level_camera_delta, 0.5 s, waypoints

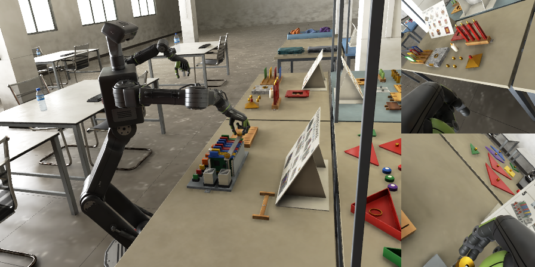R 132 626 1578, 0 100 0, 100 0 -1, 25, tips 16 27 124, 23 66 125, 6 67 125, -10 40 66, -21 39 59. L -152 421 2119, 0 100 -1, -86 0 -52, 35, tips 15 -12 124, 15 -81 126, 6 -43 74, -10 -41 66, -22 -39 59. Base. Camera 756, -4 36 93, 100 10 0

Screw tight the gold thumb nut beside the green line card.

R499500497500500500498t499502500i500500500m500500500r500500500l500500500 L500499498500500500499t500500500m500500500r500500500l500500500
